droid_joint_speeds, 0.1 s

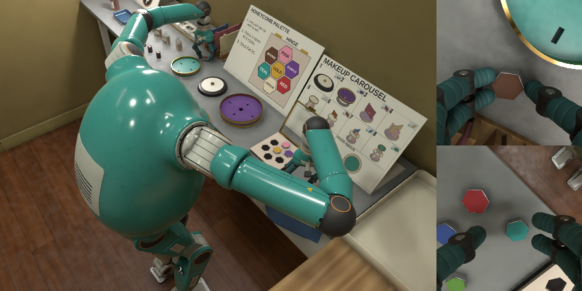R joints 52 83 -39 128 85 -87 -80, 363 -298 857, -3 3 -100, -73 68 4, 43, tips 0 -31 146, 12 29 147, -12 29 147. L joints 68 74 -54 61 -92 80 124, 542 519 817, 1 -1 -100, -53 85 -1, 27, tips 0 23 146, 12 -21 147, -12 -21 147. Torso joints 441. Base. Camera -300 -773 1850, 39 56 -73, 81 -58 -1

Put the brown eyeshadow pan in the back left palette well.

[0.00, 0.00, 0.00, 0.00, 0.00, 0.00, 0.00, 0.66, 0.000, 0.000, 0.000, 0.000, 0.000, 0.000, 0.000, 0.000, 0.000, 0.00, 0.00, 0.00, 0.00, 0.00, 0.00, 0.00, 0.93, 0.000, -0.080, -0.039, 0.000, 0.072, -0.029, 0.000, 0.075, -0.032, 0.000, 0.000, 0.000, 0.00]
